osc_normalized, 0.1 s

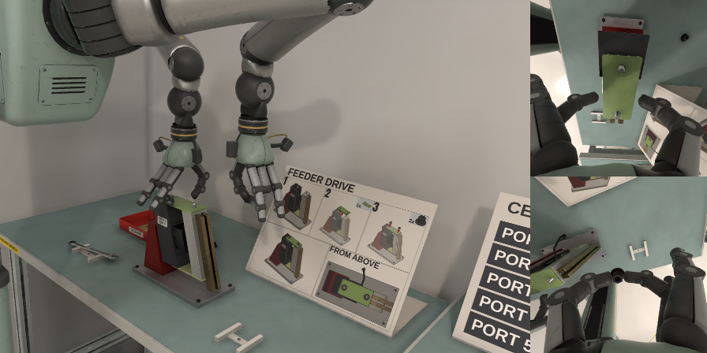R 364 -259 265, 0 0 -100, -17 -99 0, 14, tips 0 -18 129, 23 79 145, 0 14 131, -23 78 145. L 346 -54 215, -1 0 -100, 100 6 0, 54, tips 0 37 133, 23 -102 130, 0 -35 135, -23 -102 130. Base. Camera -307 -938 598, 70 66 -28, 70 -71 6

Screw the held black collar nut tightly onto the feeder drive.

[0.000, 0.000, 0.000, 0.000, 0.000, 0.000, 1.00, 0.000, 0.000, 0.000, 0.000, 0.000, 0.000, 0.000, 0.000, 0.000, 0.000, 0.000, 0.000, -0.001, -0.001, 0.041, 0.000, 0.000, 0.000, 0.14, 0.000, 0.000, 0.000, 0.000, 0.000, 0.000, 0.000, 0.000, 0.000, 0.000, 0.000, 0.000, 0.000, 0.000, 0.000]
